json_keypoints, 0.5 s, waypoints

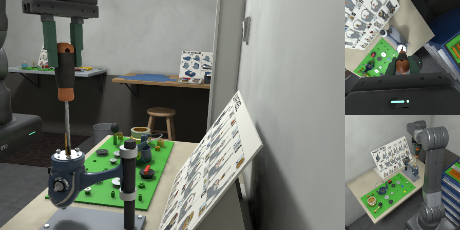R 488 -291 333, 3 -2 -100, -62 -78 0, 31. Base. Camera 747 -768 373, -13 96 -25, 99 15 5
{"arm": {"points": [484.6, -288.4, 452.8, 503.8, -271.1, 332.8, 472.1, -311.0, 332.8]}, "base": [0.0, 0.0, 0.000]}

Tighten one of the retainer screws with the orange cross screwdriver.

{"arm": {"points": [484.4, -289.5, 442.7, 490.3, -280.0, 322.8, 486.5, -300.3, 322.8]}, "base": [-0.1, 0.0, 0.000]}
